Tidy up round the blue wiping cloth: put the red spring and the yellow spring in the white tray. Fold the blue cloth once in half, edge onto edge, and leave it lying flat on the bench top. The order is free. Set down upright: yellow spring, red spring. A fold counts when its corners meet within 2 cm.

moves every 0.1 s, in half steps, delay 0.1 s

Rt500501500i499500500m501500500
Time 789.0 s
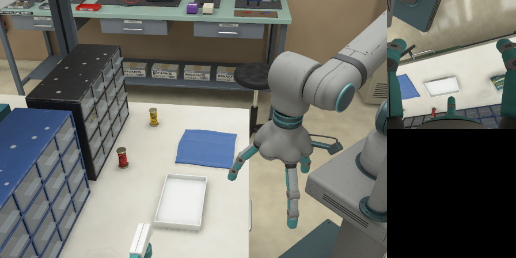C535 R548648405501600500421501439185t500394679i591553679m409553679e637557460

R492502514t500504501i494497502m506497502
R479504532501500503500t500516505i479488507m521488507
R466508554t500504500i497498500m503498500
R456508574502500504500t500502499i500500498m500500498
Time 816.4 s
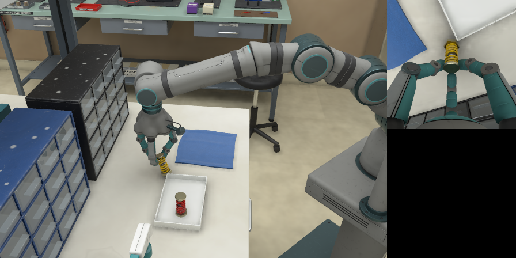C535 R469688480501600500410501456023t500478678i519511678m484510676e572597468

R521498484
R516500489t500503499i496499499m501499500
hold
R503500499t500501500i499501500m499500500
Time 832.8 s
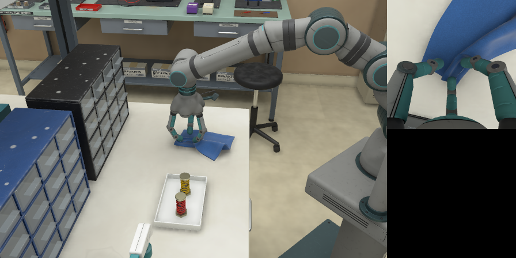C535 R495695522502600501483501401041t500472679i528516679m473516678e585586484

Ri500500501m499500501
Rm500499501
Ri499499501
Ri499499501m500499501
R500502500i498499500m500499501
Ri498499500m501499501
Rm501499500
Ri498499500m501499500
hold
R502496501i498499499
R503478499m501499499
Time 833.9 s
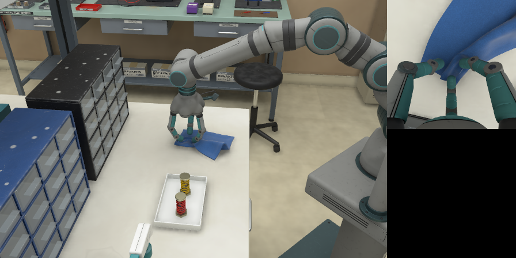C535 R495696521502600501483501401037t500472679i524514680m475514680e585586484

R504456498
R504436493500508500500i501500500
R510432487500516500500
R517452480500524500500m500501500
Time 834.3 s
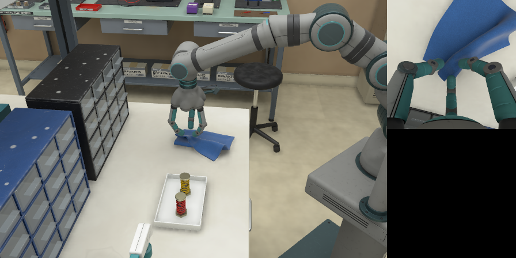C535 R496687521502600501480501402035t500472679i523513679m476513679e588582483

R521474475500530500500
R524488475500534500500
R524492475500534500500
R522498474499534497500
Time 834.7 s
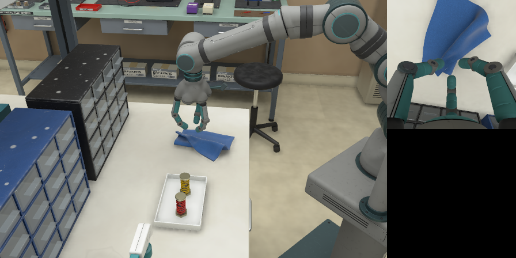C535 R500680515501600501459501409036t500472679i524514679m476514679e594576480

R522500474499534497500
R525500473500532500500
R527500470500532500500
R527498470500534500500
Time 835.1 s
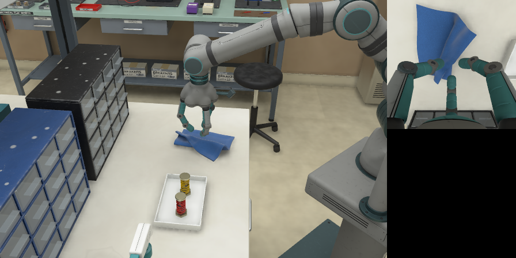C535 R504679510502600500439501421036t500472679i524514679m476514679e599573478

R525498473500534500500
R526498476498532499500
R525500473498532499500
R523500472500532500500
